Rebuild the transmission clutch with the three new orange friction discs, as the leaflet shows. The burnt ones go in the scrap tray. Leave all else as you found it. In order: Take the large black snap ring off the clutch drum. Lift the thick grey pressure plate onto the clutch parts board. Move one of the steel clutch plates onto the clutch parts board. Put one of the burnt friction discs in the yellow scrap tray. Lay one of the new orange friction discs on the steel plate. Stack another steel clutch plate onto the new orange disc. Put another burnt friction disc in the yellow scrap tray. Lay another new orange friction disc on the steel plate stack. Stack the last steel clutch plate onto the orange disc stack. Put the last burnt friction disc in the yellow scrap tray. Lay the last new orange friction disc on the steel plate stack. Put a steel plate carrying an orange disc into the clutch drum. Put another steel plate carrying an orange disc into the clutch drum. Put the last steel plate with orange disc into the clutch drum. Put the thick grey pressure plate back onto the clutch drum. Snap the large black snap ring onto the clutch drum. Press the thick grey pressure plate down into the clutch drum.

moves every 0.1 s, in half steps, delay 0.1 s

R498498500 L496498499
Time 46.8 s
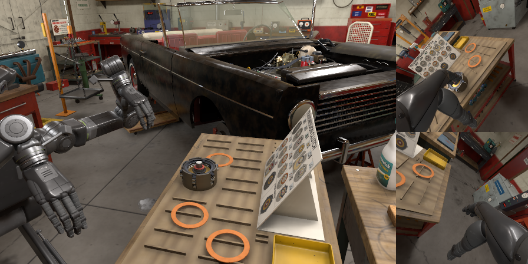C523 R419610386499600500581500442096t515488623i521606624m504606625r487607622l472604602e353594343 L437596499501600499420501560096t515512623i521394624m504394625r487393622l472396602e414610559

B501503503
B503510510
R498498502 L500498502 B507521521
B510531531
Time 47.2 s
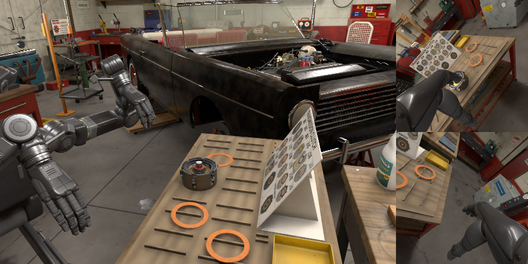C523 R422610389500600500582500443096t515488623i521606624m504606625r487607622l472604602e356594345 L438595502501600500419501558096t515512623i521394624m504394625r487393622l472396602e414610561

B512540541
B514548549
B516555556
B517560560
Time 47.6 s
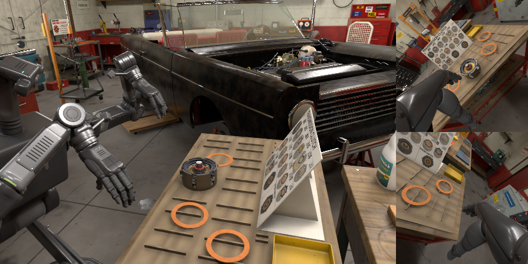C523 R444610414499600500589501454096t515488623i521606624m504606625r487607622l472604602e382594360 L447596529501600500412501547096t515512623i521394624m504394625r487393622l472396602e415610581

B517562562
B518563563
B518562562
B517559559
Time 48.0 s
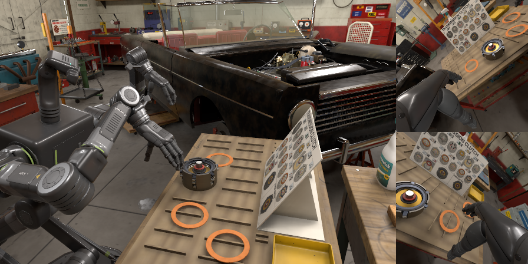C523 R471610456499600500596501471096t515488623i521606624m504606625r487607622l472604602e419594390 L453596569501600499405501531096t515512623i521394624m504394625r487393622l472396602e412610614

B515554554
B513547548
B511538539
B509529530
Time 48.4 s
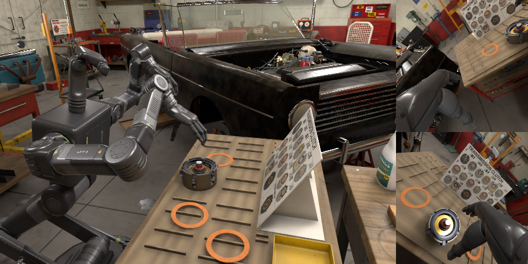C523 R488610494499600499599501486096t515488623i521606624m504606625r487607622l472604602e447594422 L452596603501600499401501516096t515512623i521394624m504394625r487393622l472396602e405610642

B506518519
B503508509
hold
hold
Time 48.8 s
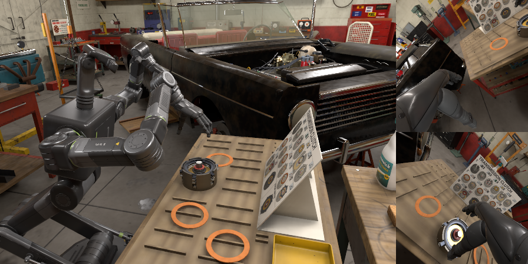C523 R492610506499600499600501490096t515488623i521606624m504606625r487607622l472604602e456594435 L451596613501600500401501511096t515512623i521394624m504394625r487393622l472396602e401609653

hold
hold
hold
hold
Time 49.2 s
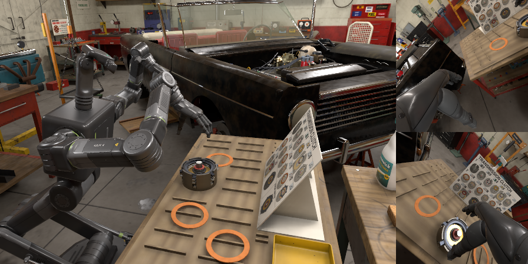C523 R491610505499600499600501490096t515488623i521606624m504606625r487607622l472604602e456594435 L451596613501600500401501511096t515512623i521394624m504394625r487393622l472396602e400610653

hold
hold
B508500500
R498498500 L498498500 B522500500
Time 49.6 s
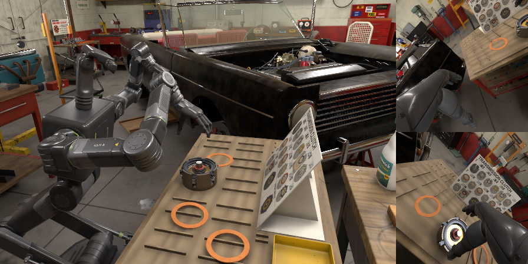C523 R491610505499600499600501490096t515488623i521606624m504606625r487607622l472604602e456594435 L451596613501600500401501511096t515512623i521394624m504394625r487393622l472396602e400610653

B536500500
B543500500
B541500500
B531500500
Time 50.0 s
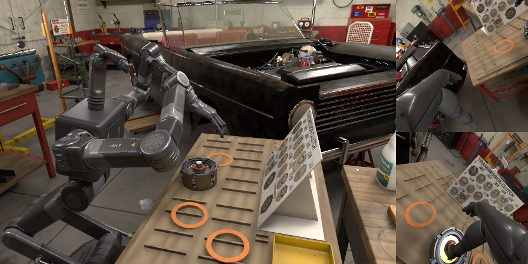C523 R504610504499600499600501490096t515488623i521606624m504606625r487607622l472604602e469594434 L463596611501600500401501511096t515512623i521394624m504394625r487393622l472396602e413610651

B515500500
hold
hold
hold
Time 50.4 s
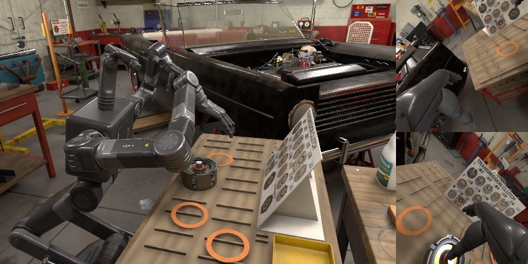C523 R512610503500600499600500490096t515488623i521606624m504606625r487607622l472604602e477593433 L471596611501600500401501511096t515512623i521394624m504394625r487393622l472396602e421610650

hold
hold
hold
hold
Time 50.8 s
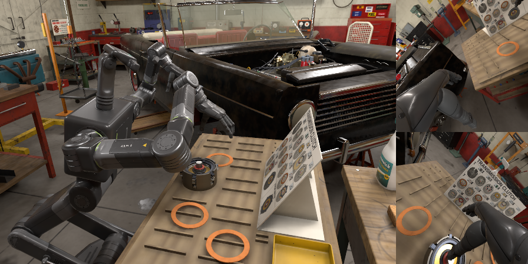C523 R512611503499600499600501490096t515488623i521606624m504606625r487607622l472604602e477594433 L472596610500600500401500511096t515512623i521394624m504394625r487393622l472396602e421610650

hold
hold
hold
hold
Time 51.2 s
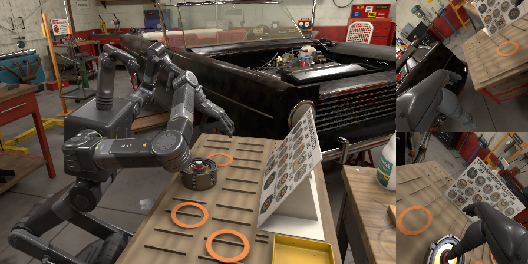C523 R512610503499600499600501490096t515488623i521606624m504606625r487607622l472604602e477594433 L471596611501600500401501511096t515512623i521394624m504394625r487393622l472396602e421610650

Ri498500500m500488501r500494501l500499500
Ri496500500m500457488r500467498l502482507
Ri495500500m501442464r502439474l505451500
Rm502458455r502446453l507438474
